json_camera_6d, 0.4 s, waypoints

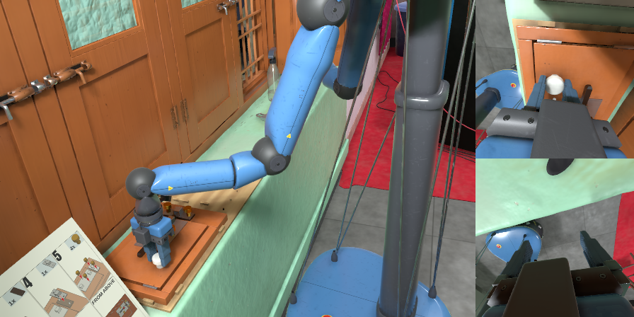R 293 -260 1833, 9 88 47, 47 -45 76, 94. L -203 254 1103, 9 88 47, -86 -17 48, 34. Base. Camera 791, -9 -88 -47
{"right": {"position": [0.293, -0.260, 1.833], "rotation": [-0.879, -0.153, 0.452, 0.469, -0.453, 0.758], "gripper": 0.094}, "left": {"position": [-0.203, 0.254, 1.103], "rotation": [-0.499, 0.448, -0.742, -0.862, -0.170, 0.477], "gripper": 0.034}, "base": [0.000, 0.000, 0.000]}

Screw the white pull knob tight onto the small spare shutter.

{"right": {"position": [0.292, -0.261, 1.833], "rotation": [-0.879, -0.153, 0.452, 0.469, -0.453, 0.758], "gripper": 0.094}, "left": {"position": [-0.204, 0.255, 1.103], "rotation": [-0.992, 0.119, -0.030, -0.083, -0.465, 0.881], "gripper": 0.001}, "base": [0.000, 0.000, 0.000]}
